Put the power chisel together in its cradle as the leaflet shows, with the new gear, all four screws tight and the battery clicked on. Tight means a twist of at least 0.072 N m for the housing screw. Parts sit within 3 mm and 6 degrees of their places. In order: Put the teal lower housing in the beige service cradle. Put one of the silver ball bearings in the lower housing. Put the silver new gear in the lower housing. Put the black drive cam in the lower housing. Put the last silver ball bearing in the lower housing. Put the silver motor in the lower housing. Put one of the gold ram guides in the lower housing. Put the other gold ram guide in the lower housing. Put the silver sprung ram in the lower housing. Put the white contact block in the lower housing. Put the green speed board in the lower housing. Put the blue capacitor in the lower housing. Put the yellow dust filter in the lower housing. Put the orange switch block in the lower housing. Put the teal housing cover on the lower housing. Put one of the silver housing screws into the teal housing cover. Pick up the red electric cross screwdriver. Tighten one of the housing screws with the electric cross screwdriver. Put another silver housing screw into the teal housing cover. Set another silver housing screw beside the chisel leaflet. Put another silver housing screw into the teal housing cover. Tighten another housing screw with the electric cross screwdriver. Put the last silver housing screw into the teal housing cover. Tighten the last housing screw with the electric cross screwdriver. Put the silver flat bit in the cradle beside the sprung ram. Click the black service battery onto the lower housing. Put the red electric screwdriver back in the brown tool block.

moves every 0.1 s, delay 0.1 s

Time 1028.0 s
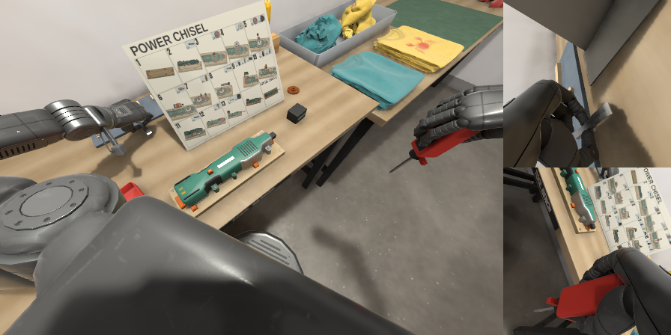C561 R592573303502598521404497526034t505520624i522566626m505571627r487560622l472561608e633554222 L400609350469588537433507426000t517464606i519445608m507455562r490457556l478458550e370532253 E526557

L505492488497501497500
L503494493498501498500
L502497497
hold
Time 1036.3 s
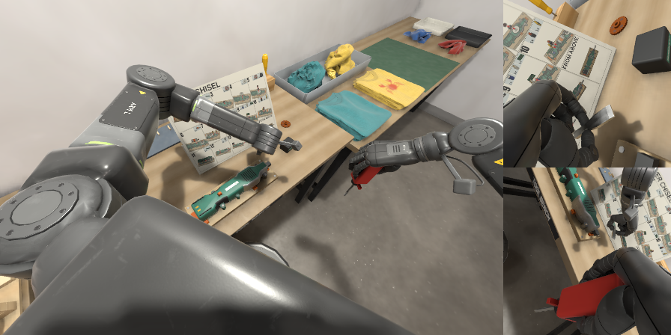C558 R583615315502599511403499525034t505520624i522566626m505571627r487560622l472561608e627575235 L507636358480598506499506400000t517464606i519446608m507455562r490457556l478458550e444562339 E526557

R490529504 L515500502501487502500
R490529504498500500500 L515500502501487502500
R489529503 L514500501500486502500
R488530504498500500500 L513500498500486501500
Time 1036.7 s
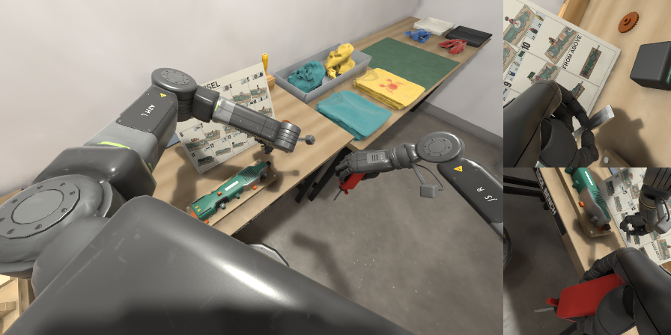C558 R579628317501600507403500525034t505520624i522566626m505571627r487560622l472561608e623581238 L514637359477597503518507402000t517464606i519446608m507455562r490457556l478458550e456564339 E526557

R488529505 L511501496500487501500
R487529505499499500500 L509502494500487501500
R487529504499499500500 L508503492499486501500
R487527504498500500500 L507503491499487501500e521505494
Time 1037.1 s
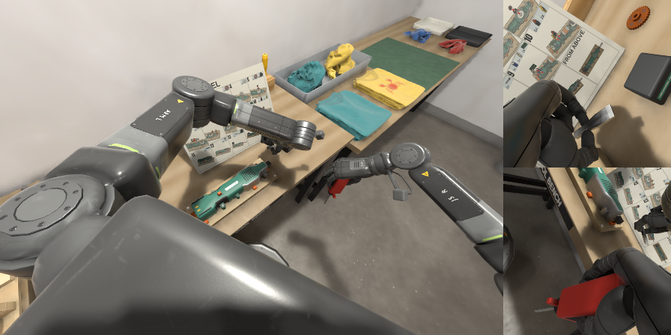C558 R574642319501600504403500524034t505520624i522566626m505571627r487560622l472561608e619587242 L518638357475597497537507408000t517464606i519446608m507455562r490457556l478458550e465568337 E526557

R487526503 L507503490499487501500e522500494
R486527502499500500500 L507503491499487501500e523497494
R486529502499500500500 L506504490499486502500
R490522502 L505505490499486501500
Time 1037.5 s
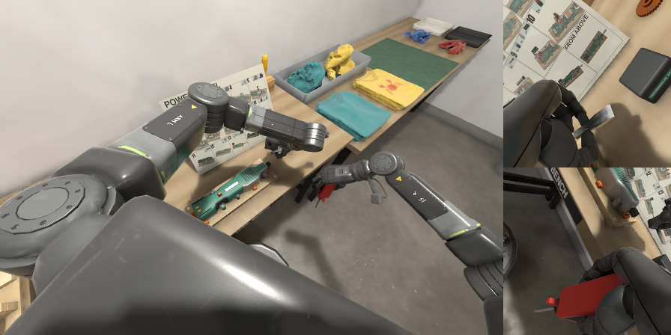C558 R569655320501600502403500524034t505520624i522566626m505571627r487560622l472561608e613593245 L522641354474596491554506416000t517464606i519446608m507455562r490457556l478458550e474570334 E526557

R494514501499500499500 L503509490499488501500
R497505500 L499510491499492501500
L497509493500496500500
R499497500501500500500 L497505496
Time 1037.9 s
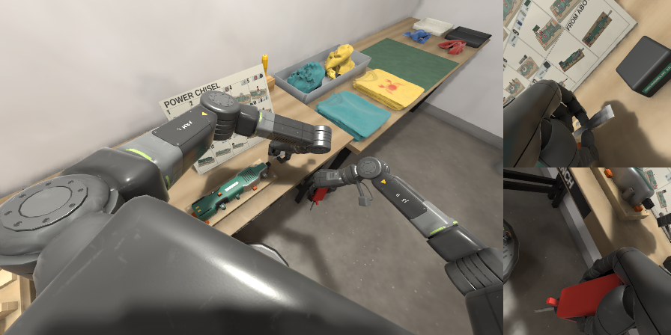C558 R567661321501600500403501524034t505520624i522566626m505571627r487560622l472561608e611594247 L523645350475596485566506425000t517464606i519446608m507455562r490457556l478458550e477574332 E526557

hold
R499498499
hold
hold
hold
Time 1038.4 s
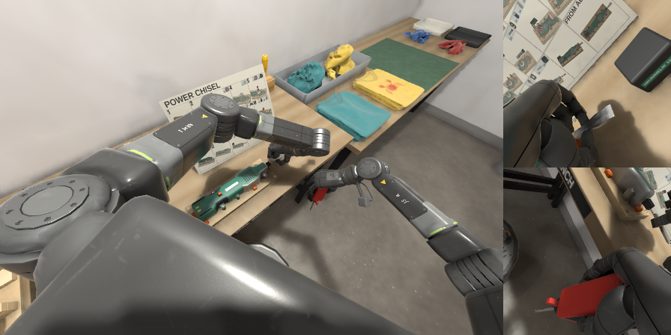C558 R567661321501600501403501524034t505520624i522566626m505571627r487560622l472561608e611594246 L523646349475596486566506426000t517464606i519446608m507455562r490457556l478458550e477574332 E526557

hold
hold
R498497499
L498498499
R498497499
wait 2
Le503497501
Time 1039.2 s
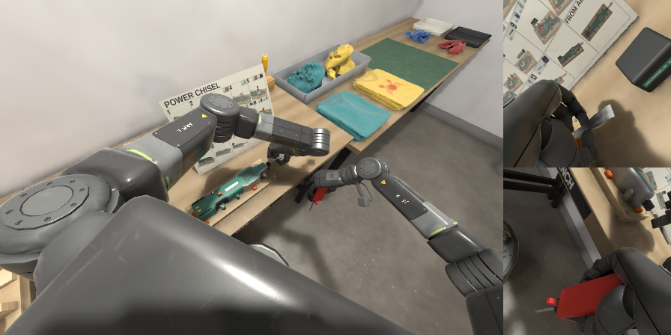C558 R566661321501600501403501524034t505520624i522566626m505571627r487560622l472561608e611594246 L522645349475596486566506426000t517464606i519446608m507455562r490457556l478458550e477574332 E526557

Le505489502
Le508482503
Le510478502
Lt502493496e511478501
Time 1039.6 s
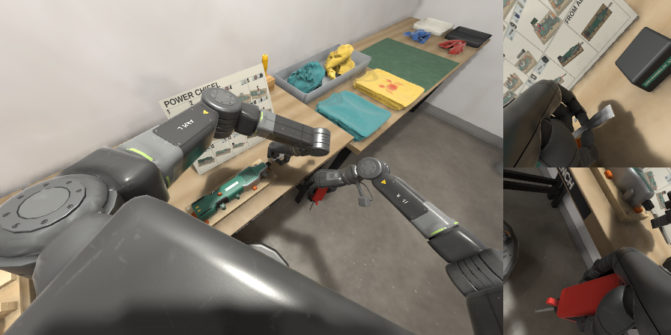C558 R566660321501600501403501524034t505520624i522566626m505571627r487560622l472561608e611594246 L522645349475596486566506425000t517464606i519446608m507455562r490457556l478458550e480567333 E526557

Le511479500
Lt502492496i501506497
Lt501494497i501505497r500499500
Lt501495498i501505498
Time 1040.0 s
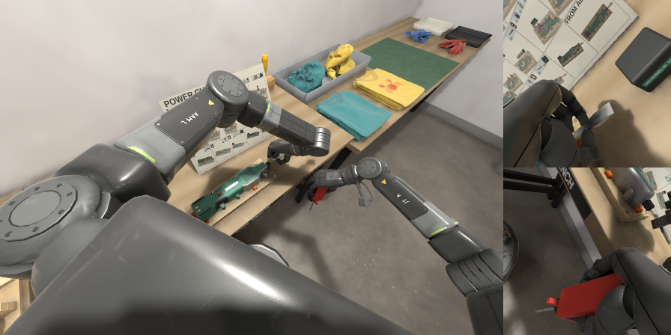C558 R566660321501600501403501524034t505520624i522566626m505571627r487560622l472561608e611594246 L522645349475596486566507426000t518464605i519445608m507455562r490457556l478458550e482562333 E526557

hold
hold
L499499499500499499500i501505497
L498499498501499498500
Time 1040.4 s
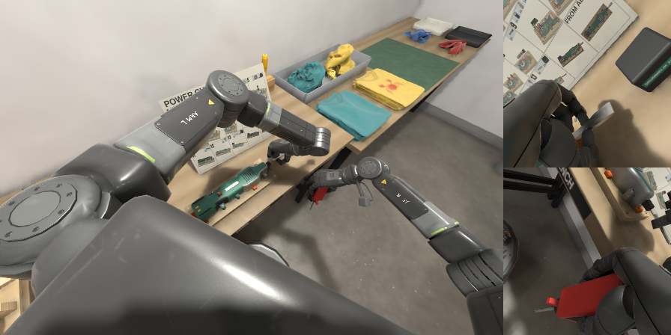C558 R566660321501600501403501524034t505520624i522566626m505571627r487560622l472561608e611594246 L522645349475596486567506426000t518464606i519445608m507455562r490457556l478458550e482562333 E526557

L497499497501498497500
L496498497502498496500
L496497497502498496500
L497498497502498496500
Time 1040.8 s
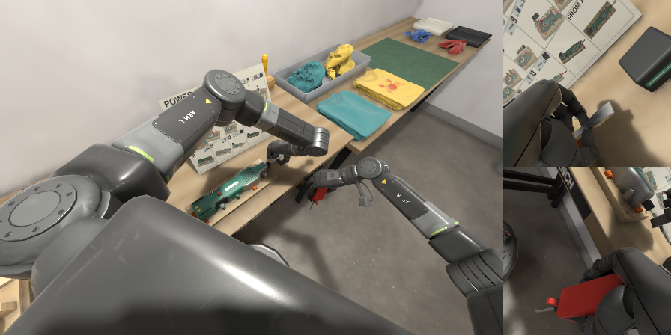C558 R566660321501600501403501524034t505520624i522566626m505571627r487560622l472561608e611594246 L522645348480597487569505428000t518464606i519445608m507455562r490457556l478458550e479561334 E526557

L496498497
L495499497
L495499497e499496501
hold
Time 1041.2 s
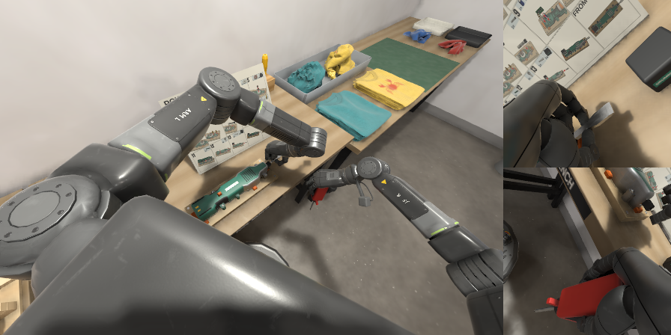C558 R566660321501600501403501524034t505520624i522566626m505571627r487560622l472561608e611594246 L521644347483598488570504429000t518464606i519445608m507455562r490457556l478458550e477561335 E526557

hold
L499498499
hold
hold
hold
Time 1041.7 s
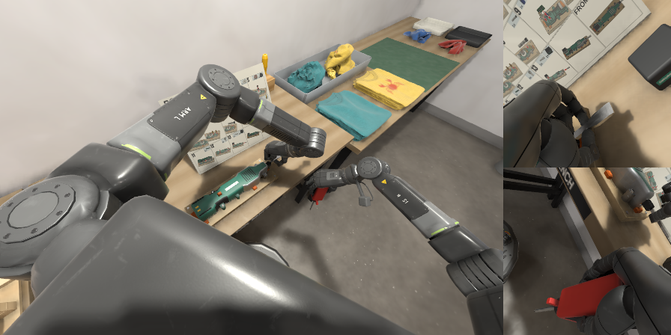C558 R566660321501600501403501524034t505520624i522566626m505571627r487560622l472561608e611594246 L520644347482598488570504429000t518464606i519445608m507455562r490457556l478458550e477560335 E526557

hold
L499499499501501500500
L499498499502502500500
L499498498502502499500
L499498498502502499500
L499499498502502500500
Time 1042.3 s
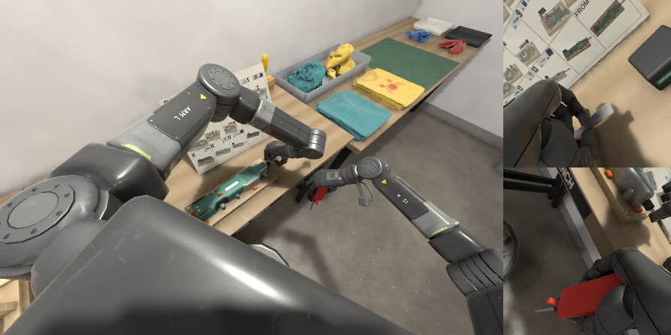C558 R566660321501600501403501524034t505520624i522566626m505571627r487560622l472561608e611594246 L520644347483598491568505427000t518464606i519445608m507455562r490457556l478458550e477559335 E526557

L499499499502502500500
L499500499501502500500
L498499499501502499500
Lt500496498i501506496
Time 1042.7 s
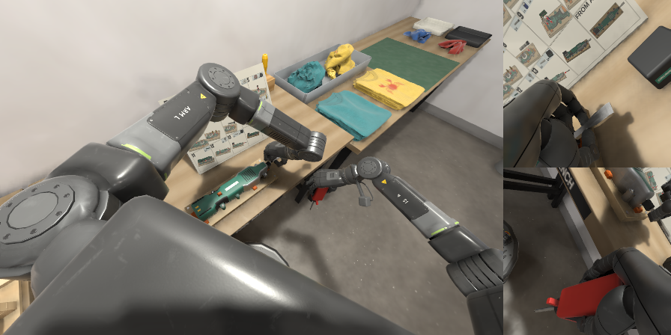C558 R566660321501600501403501524034t505520624i522566626m505571627r487560622l472561608e611594246 L520644347482598493566507425000t518464606i519445608m507455562r490457556l478458550e477559336 E526557

hold
hold
hold
L499500499
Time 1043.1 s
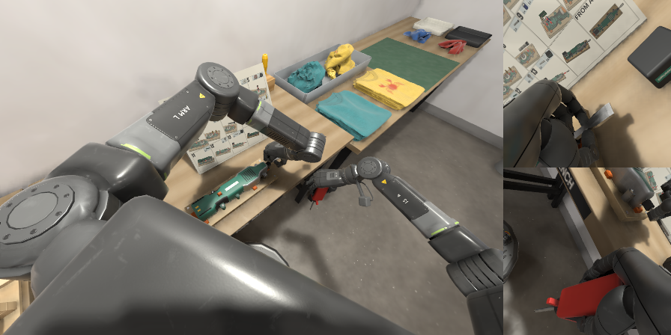C558 R566660321501600501403501524034t505520624i522566626m505571627r487560622l472561608e611594246 L520644347483598494566507425000t518464606i519445608m507455562r490457556l478458550e477559336 E526557

hold
L499500500
hold
L498499499
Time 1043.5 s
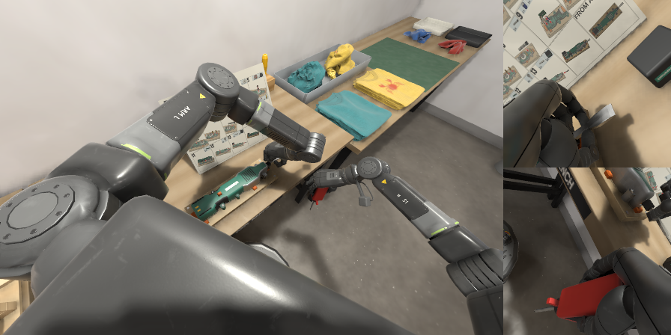C558 R566660321501600501403501524034t505520624i522566626m505571627r487560622l472561608e611594246 L520644347483598494566507425000t517464606i519445608m507455562r490457556l478458550e477559336 E526557

hold
L498499498
L498499498
hold
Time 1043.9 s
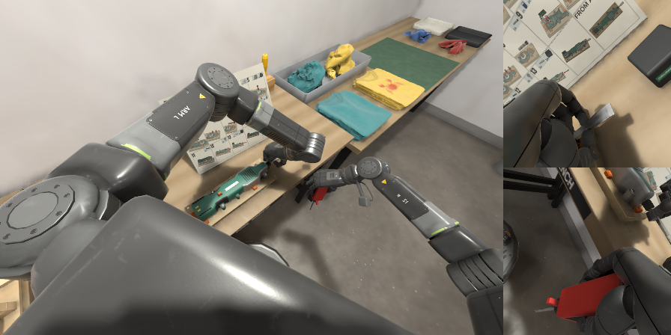C558 R566660321501600501403501524034t505520624i522566626m505571627r487560622l472561608e611594246 L520645346483598494566507425000t517464606i519445608m507455562r490457556l478458550e477559336 E526557

hold
hold
L498499499
hold
L498499498
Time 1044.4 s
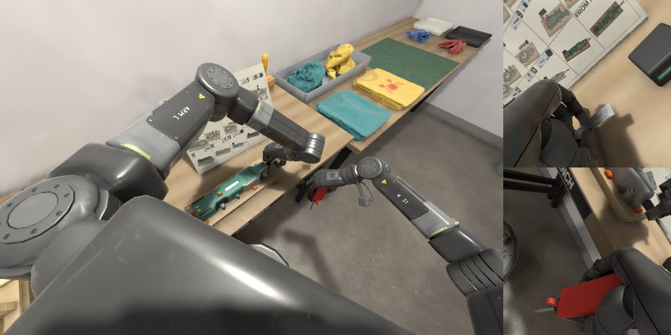C558 R566660321501600501403501524034t505520624i522566626m505571627r487560622l472561608e611594246 L519645346483598494566507425000t517464606i519445608m507455562r490457556l478458550e476559336 E526557

L498499498
hold
L498498499
hold
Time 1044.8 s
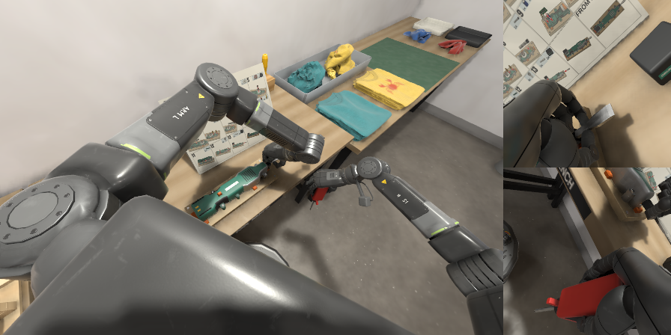C558 R566660321501600501403501524034t505520624i522566626m505571627r487560622l472561608e611594246 L519645346483598494566507425000t517464606i519445607m507455562r490457556l478458550e476559336 E526557

hold
hold
L499499498
L498499498
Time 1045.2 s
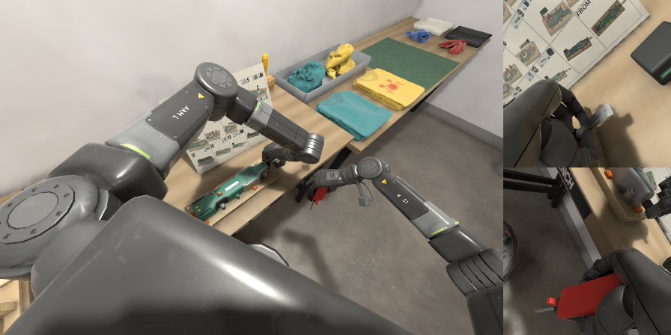C558 R566660321501600501403501524034t505520624i522566626m505571627r487560622l472561608e611594246 L519644346483598494566507425000t517464606i519445607m507455562r490457556l478458550e476559336 E526557

L497499498
L497499498
L497499498
L497499498
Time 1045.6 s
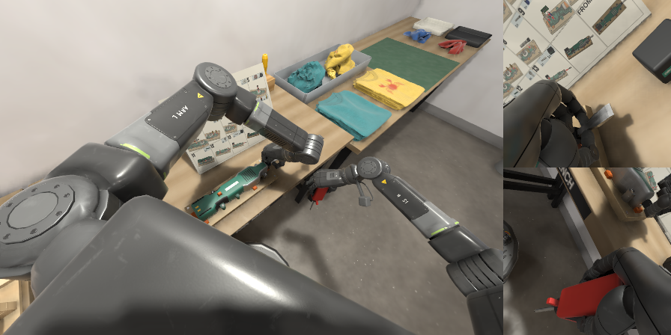C558 R566660321501600501403501524034t505520624i522566626m505571627r487560622l472561608e611594246 L518645345483598494566507425000t517465606i519446607m507455562r490457556l478458550e475559336 E526557

hold
Rt508539486i498478492m501484495r500496498 Lt501495498i501504498
Rt513540485i498478493m500484495r500497499
hold
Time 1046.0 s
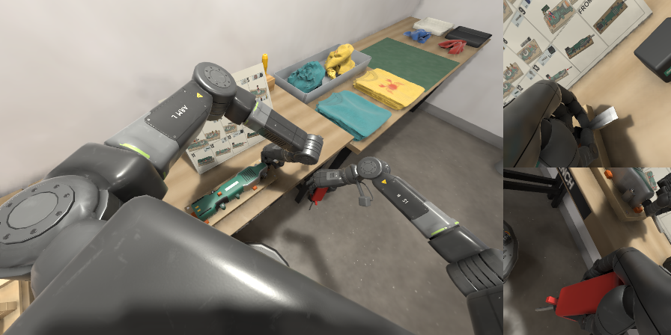C558 R566660321501600501403501524029t505525623i520566626m506571627r487556620l472561608e611594246 L518644345483598494566507425000t518462605i520449606m507455562r490457556l478458550e475559336 E526557

Rm499484494 Li500503499
Rt509538485i500475491m499483494r500501500
Rt509539484r500499500
Rm500483494 Lt501496499
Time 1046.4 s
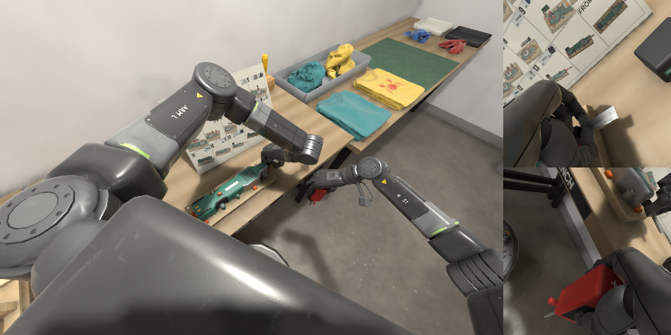C558 R566660321501600501403501524029t510525624i522568627m505571627r487555620l472561608e611594246 L518644345483598494566507425000t518462605i519449606m507455562r490457556l478458550e475559336 E526557

L499499499i501504499
Rr500501500 L499498499
L499496499t500496499i501504498
L499495499
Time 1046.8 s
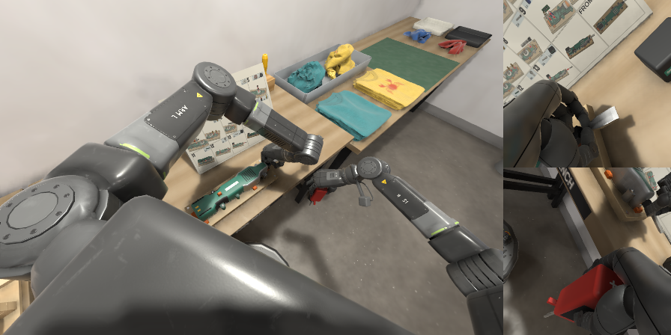C558 R566660321501600501403501524029t512525624i523568627m505570627r487555620l472561608e611594246 L518644345483598494566507425000t518462606i520449607m507455562r490457556l478458550e475559336 E526557

Rr501499500 L499494499t500495498i500505497
L499493500
L499492500t501493497i501506496
L500493500t501492496i502508495
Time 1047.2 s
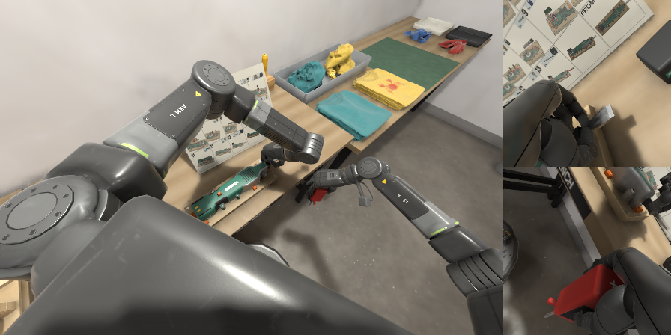C558 R566660321501600501403501524029t512525624i523568627m505570627r488554620l472561608e611594246 L518642345483598494566507425000t517461606i519449608m507455562r490457556l478458550e474558336 E526557

L501494500t501491495i502509494
L501495501t501490494i502510493
Lt502489493i503511492
Lt502488493
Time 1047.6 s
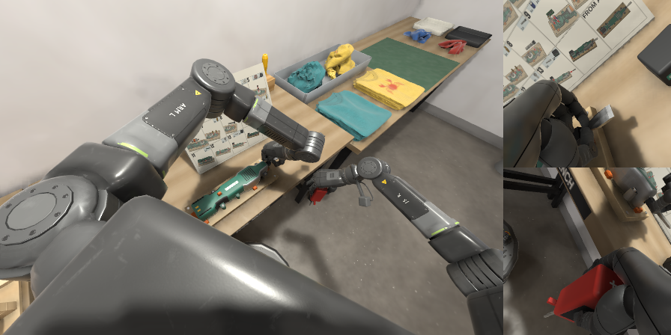C558 R566660321501600501403501524029t512525624i523568627m505570627r488554620l472561608e612594246 L518642345483598494566507425000t517461606i519449608m507455562r490457556l478458550e475558336 E526557

Lt502487493i502512492
hold
L499498499
L499499499
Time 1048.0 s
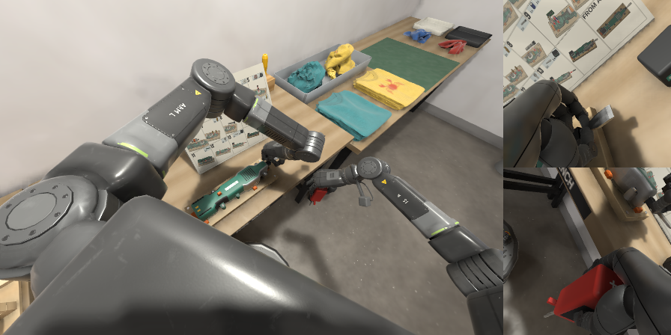C558 R566660321501600501403501524029t512525624i523568627m505570627r488554620l472561608e612594246 L518642345483598494566507425000t517461606i520449608m507455562r490457556l478458550e475558336 E526557

L498501499
L498502498
L497502498
L497501498
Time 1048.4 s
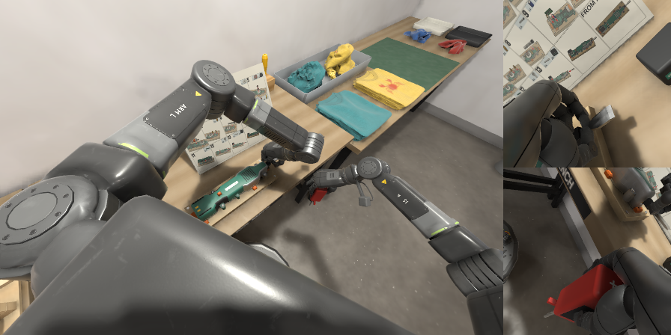C558 R566660321501600501403501524029t512525624i523568627m505570627r488554620l472561608e611594246 L518643345483598494566507425000t518461606i520449608m507455562r490457556l478458550e474559336 E526557

L498500499
L499500499
L499500499t502489493i502511492
Lt501492496i501508495
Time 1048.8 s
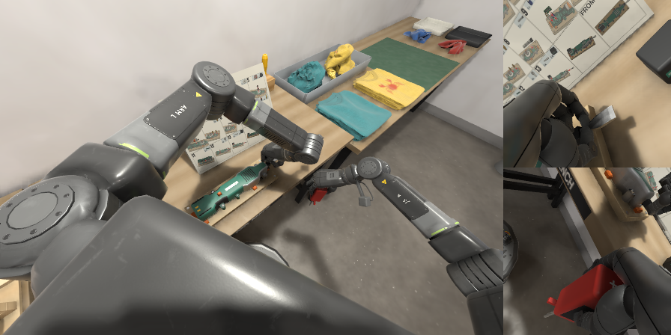C558 R566660321501600501403501524029t512525624i523568627m505570627r488554620l472561608e611594246 L518644345483598494566507425000t517461606i520449608m507455562r490457556l478458550e475559336 E526557

Lt501495497i501506496
hold
hold
L499499498t501494497
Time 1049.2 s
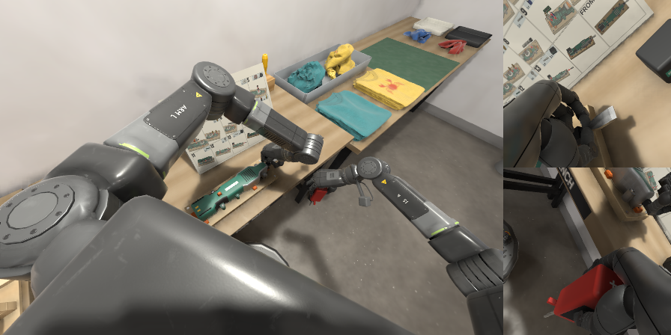C558 R566660321501600501403501524029t512525624i523568627m505570627r488554620l472561608e611594246 L518644345483598494566507425000t518461606i520449608m507455562r490457556l478458550e475559336 E526557

L498500498
L497500498
hold
hold
